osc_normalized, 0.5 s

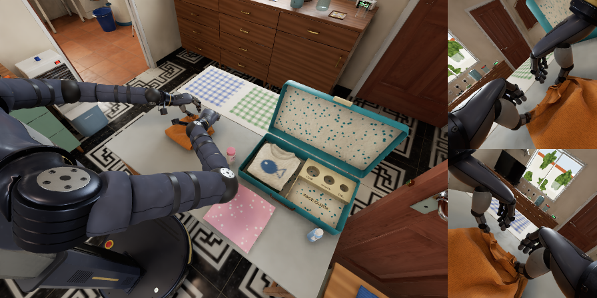R 637 -46 37, 37 15 -92, 89 23 39, 25, tips 15 27 124, 21 67 125, 4 67 125, -13 68 121, -27 69 109. L 651 51 41, 29 -26 -92, -77 50 -39, 25, tips 15 -27 124, 21 -67 125, 4 -67 125, -13 -68 122, -28 -70 109. Base. Camera 125 -494 765, 47 33 -82, 57 -82 -1

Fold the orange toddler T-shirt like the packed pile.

[0.157, -0.021, 0.002, 0.001, 0.004, 0.038, 0.44, 0.000, 0.000, 0.000, 0.000, 0.006, 0.000, 0.000, 0.006, 0.000, 0.000, 0.011, 0.000, -0.001, 0.009, 0.000, 0.147, -0.016, -0.001, 0.006, 0.005, 0.030, 0.44, 0.000, 0.000, 0.000, 0.000, -0.006, 0.000, 0.000, -0.006, 0.000, 0.000, -0.006, 0.000, 0.000, 0.000, 0.000, 0.000, 0.000, 0.000]
